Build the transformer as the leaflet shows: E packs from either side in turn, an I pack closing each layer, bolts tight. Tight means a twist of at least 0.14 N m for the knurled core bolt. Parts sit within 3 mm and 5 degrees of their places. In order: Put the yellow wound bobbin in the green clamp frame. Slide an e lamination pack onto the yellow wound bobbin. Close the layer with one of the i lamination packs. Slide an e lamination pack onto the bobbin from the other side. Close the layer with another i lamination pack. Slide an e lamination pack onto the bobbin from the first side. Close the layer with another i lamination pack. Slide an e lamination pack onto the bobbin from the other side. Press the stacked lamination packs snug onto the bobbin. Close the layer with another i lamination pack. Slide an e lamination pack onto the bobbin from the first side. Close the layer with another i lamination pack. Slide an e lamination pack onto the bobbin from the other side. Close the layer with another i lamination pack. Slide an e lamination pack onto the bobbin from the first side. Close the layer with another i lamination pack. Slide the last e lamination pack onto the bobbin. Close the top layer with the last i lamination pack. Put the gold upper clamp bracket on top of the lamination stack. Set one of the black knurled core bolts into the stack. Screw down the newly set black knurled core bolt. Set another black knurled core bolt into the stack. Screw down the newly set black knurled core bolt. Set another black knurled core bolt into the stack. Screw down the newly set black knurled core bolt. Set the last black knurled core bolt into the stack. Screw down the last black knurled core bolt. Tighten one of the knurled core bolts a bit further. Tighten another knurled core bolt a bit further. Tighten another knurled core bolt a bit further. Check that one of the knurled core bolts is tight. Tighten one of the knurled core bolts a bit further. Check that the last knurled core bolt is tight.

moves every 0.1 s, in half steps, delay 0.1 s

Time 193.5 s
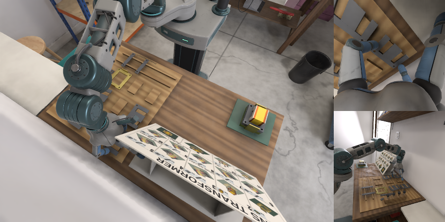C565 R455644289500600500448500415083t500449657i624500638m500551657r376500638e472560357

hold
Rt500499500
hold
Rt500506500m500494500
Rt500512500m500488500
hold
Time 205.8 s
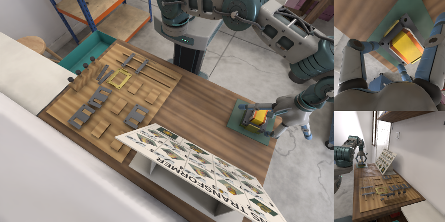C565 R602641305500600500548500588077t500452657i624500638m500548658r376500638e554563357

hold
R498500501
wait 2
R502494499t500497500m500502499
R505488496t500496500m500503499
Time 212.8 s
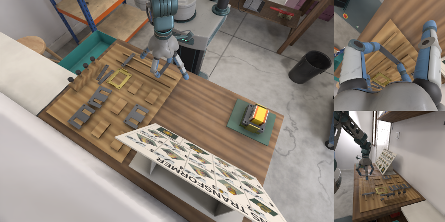C565 R502631362500600500449500414072t500455657i607500652m500546658r394500652e485523420

R605484438i498500501m500476493r501500500e543524445
R604484441499498498500i497500502r502500501
R603486440i497500502r504500502
R603488437500498500500
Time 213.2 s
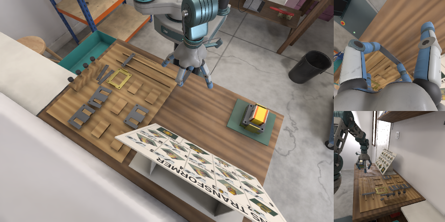C565 R527627347499600500450500414072t500455657i603500654m500546658r399500654e496529404

R605488438500498500500i500500499r503500501
R605488438499498498500
R603490440499498498500
R603492440499498498500i496500502
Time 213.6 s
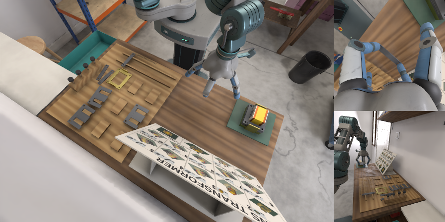C565 R547625336499600501451500413072t500455657i603500653m500546658r402500656e506533392

R605496438i494500503
R601502441499498498500e572544436
R597510445e570548443
R580524453497498500500e565546453
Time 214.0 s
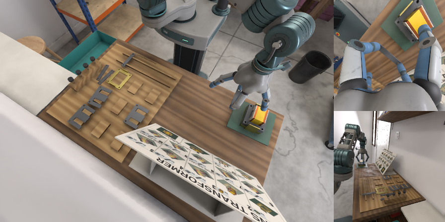C565 R569624323500600501452501412072t500455657i598500656m500546658r402500656e521541377

R561536464
R536542478
R518540488
R509528492
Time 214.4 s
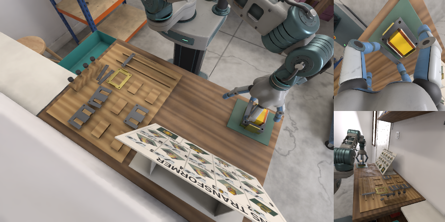C565 R581632316499600501452500412072t500455657i597500656m500546658r402500656e533550368

R505520496
R502510499
hold
hold
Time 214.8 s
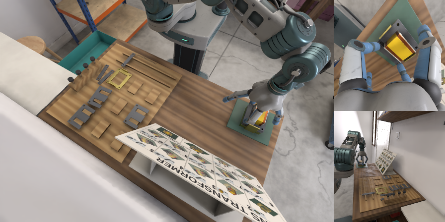C565 R582636315500600500452500412072t500455657i597500656m500546658r402500656e535553367

R500504500t500515496m500478493r501500500
R503508500t500513497m500481495
R506510501t500512497m500482495
R506508501t500511498m500484496
R504504499t500510498m500485496
